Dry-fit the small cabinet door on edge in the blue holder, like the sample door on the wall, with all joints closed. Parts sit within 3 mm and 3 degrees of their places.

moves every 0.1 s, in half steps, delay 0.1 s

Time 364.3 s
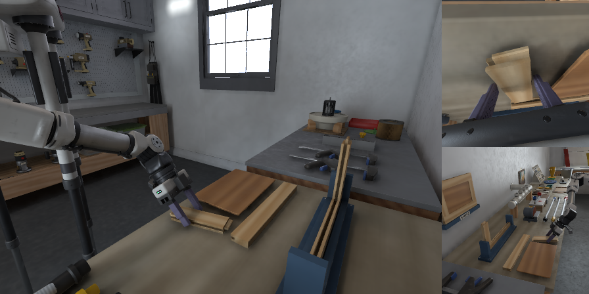C517 R480593383554581477538500592056e395509333

R500500500500500500460
R500500500500500500490
R500500500500500500490
R500500500500500500490
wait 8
R500488500
R499474498
R502454495501506502500
R507440489502514506500
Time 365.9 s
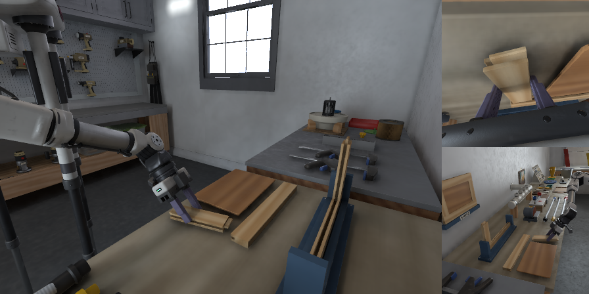C517 R480591383554581478538500592049e395507333

R514436482506526511500
R520440473510538515500
R522450473513548518500e524488525
R522460474516554520500e528500528
R519468478518556519500
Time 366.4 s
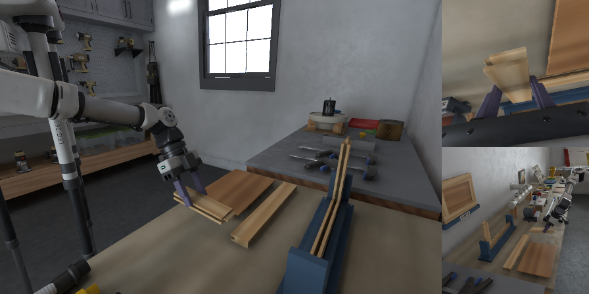C517 R484576377538588471562499579049e397500336

R518470478519556516500
R518474478520556514500
R519474478523556511500
R521474481524556508500
R522476483526554505500
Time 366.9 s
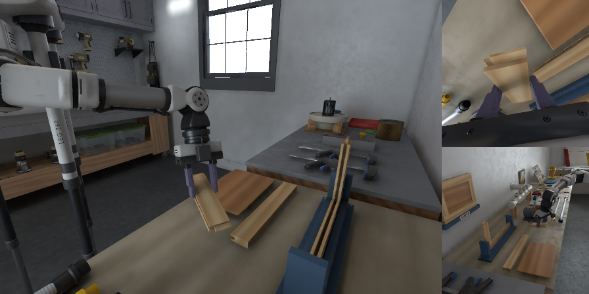C517 R489568372510597476593500538049e404501343

R523476483525554503500
R525478482524556502500
R528480483525556499500
R530480482526556496500
R532480482525556493500
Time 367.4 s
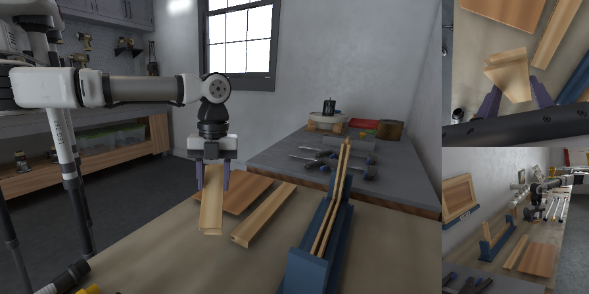C517 R495562367500600498599500488049e407503347

R531478480524556491500
R533478479523554487500
R533478479522554485500
R535478478522556483500
R534480477518556480500
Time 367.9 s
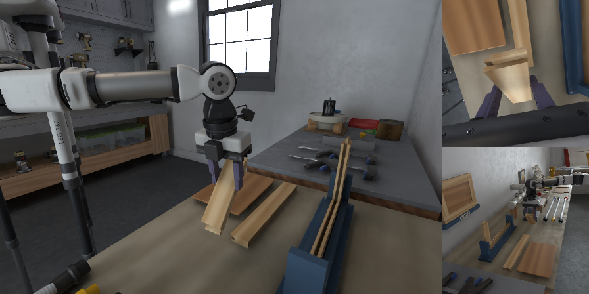C517 R504557362513598517581499441049e406504345

R536482476516556479500
R536484471515556477500
R537484469514556475500
R537482467512556474500
R538482464507556474500
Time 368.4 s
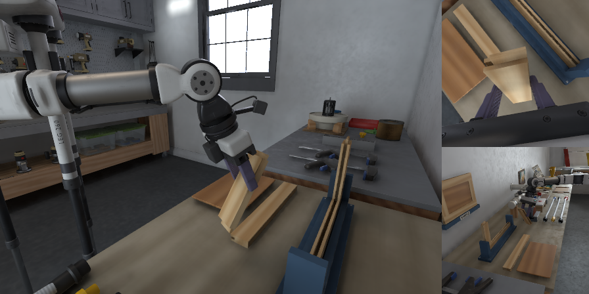C517 R513552355541590517541499409049e399506337

R539480462505556474500
R540482459503556473500
R541482457500556472500
R541486455496556474500e512500510
R540488453495556474500
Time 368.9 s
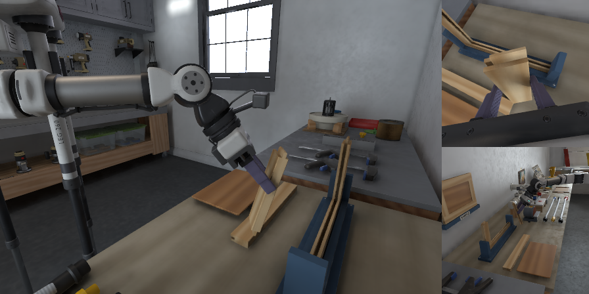C517 R523548344564576494491500400049e396505334

R542494446491554476500
R541496440490550478500
R540502440492540484500
R535508444493530488500
R522516457495516493500
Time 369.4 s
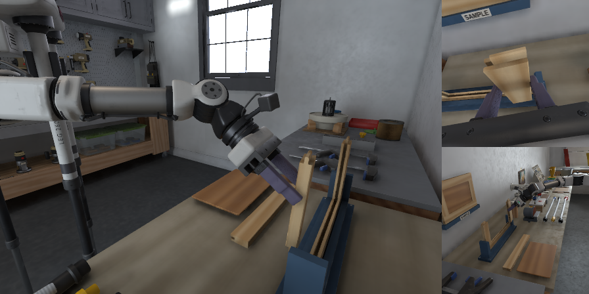C517 R534546330568562460449500414049e405506344

R511522472
R503520484498502501500
R502514493
R499508496
hold
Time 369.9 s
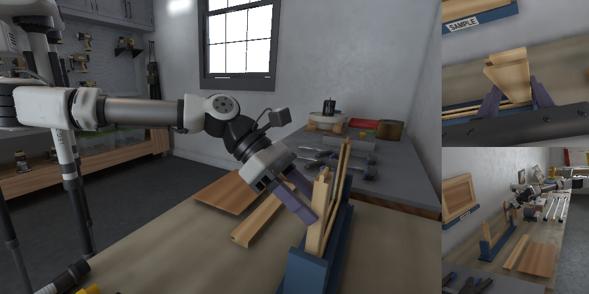C517 R538550324566559454443500418049e408510349

hold
hold
R499504498
R499508498
R499510498
R499510498
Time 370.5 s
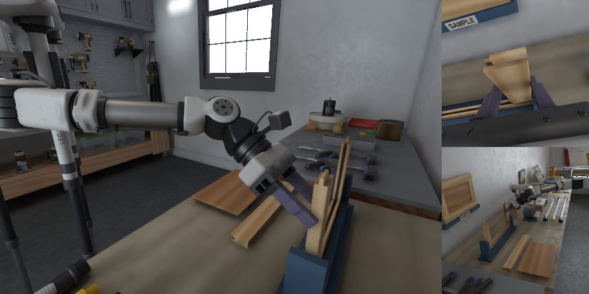C517 R538551324566559454443500418049e408510349

R499510498
R499510498
R499512498
R500512500
R500510500
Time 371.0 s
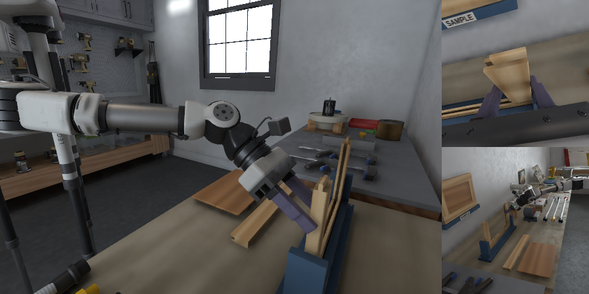C517 R538554324566559454442500418049e409511349

R500510500
hold
hold
hold
R500502500500500500500
hold
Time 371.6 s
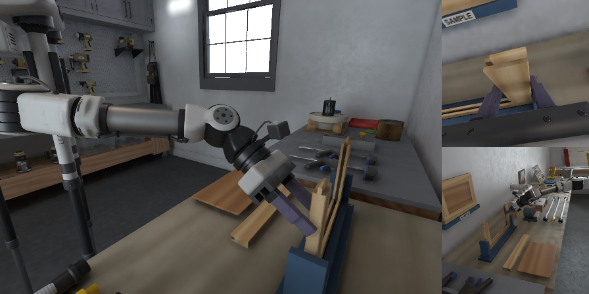C517 R537555324566558453442500418049e409512350

hold
hold
R500500500
hold
hold
hold
R500500500500500500521
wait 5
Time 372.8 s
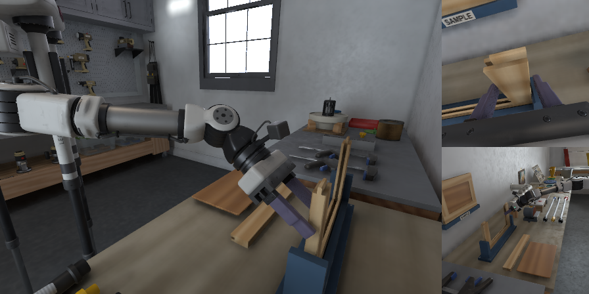C517 R537555324566558453442500418069e408512349

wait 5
R498500501501500502500
hold
hold
hold
R494498507
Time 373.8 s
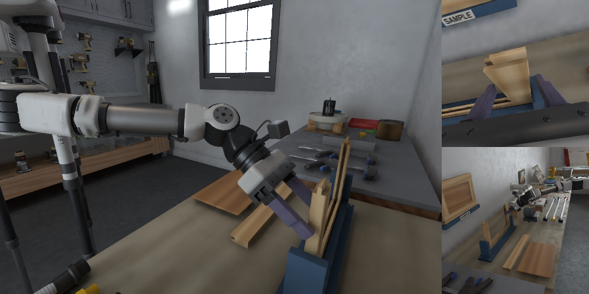C517 R537555324566559453442500418070e408512349

R484492515500502500490
R469476525
R456464536498500501460
R445460553496496501460
R441468571493492505460
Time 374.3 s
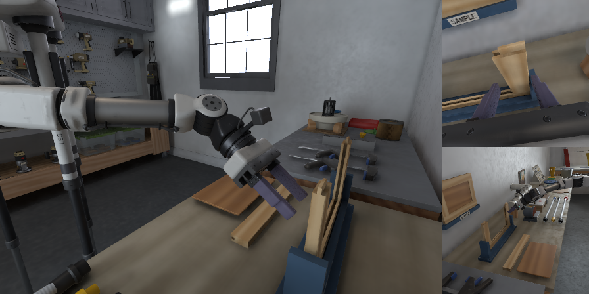C517 R530549330566559453442499418049e404509343

R443478594488488509473
R447488610485484512500
R453498618482480515500
R458506621478478517500e515474518
R460514622477474517500e523470528
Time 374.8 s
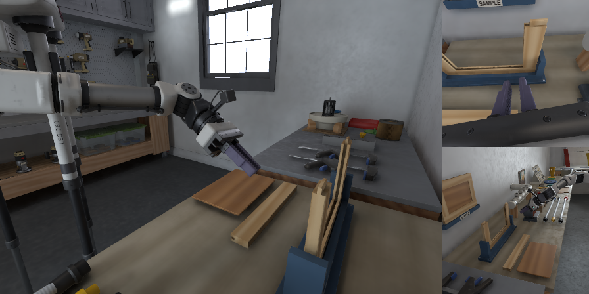C517 R516546357567559455455484412015e399503337

R461516619475474518500e525474531
R463522618473474519500
R469522621472472517500
R472526619472470517500
R473528617473472519500
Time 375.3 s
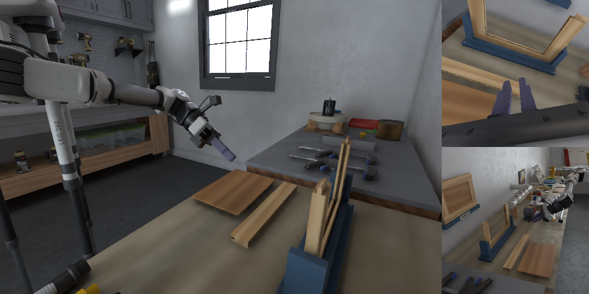C517 R507551388569558457481457412015e406497346

R474528619473472519500
R475526621472470517500
R475528621470470518500
R476530618470470518500
R479534619470470516500
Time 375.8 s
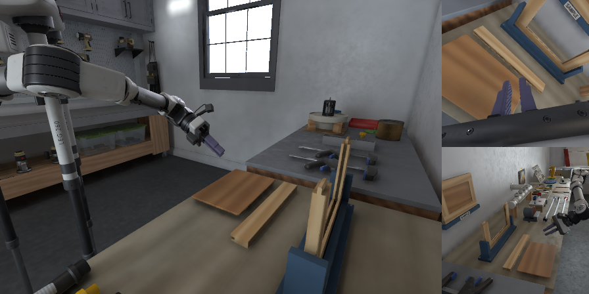C517 R500558419571559460512435425015e416496364

R479536619470470516500
R480538618470472516500e524510602
R483540615471472515500e517514603
R488544609473474514500e510520601
R491546600477476513500
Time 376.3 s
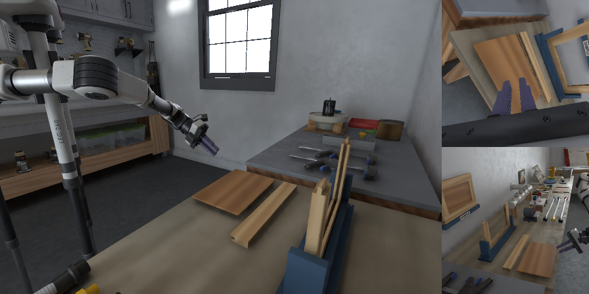C517 R495568450572558463539421452015e423499390

R494536575484482508500
R497526548489488504500
R498516524
hold
hold
